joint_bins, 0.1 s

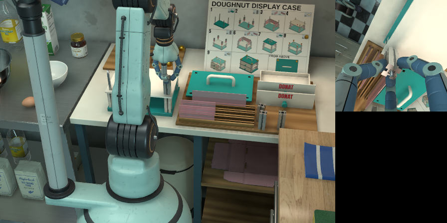R joints 2 9 116 0 46 -2, 409 -17 162, 4 -1 -100, 100 1 4, 18, tips 0 -13 145, 17 10 146, -16 8 146. Torso joints 280. Base. Camera -945 -283 1088, 77 15 -61, 17 -99 -3

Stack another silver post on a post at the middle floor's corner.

128 128 128 128 127 128 6 128 128 128 128 128 128 128 128 128 128 128 128 128
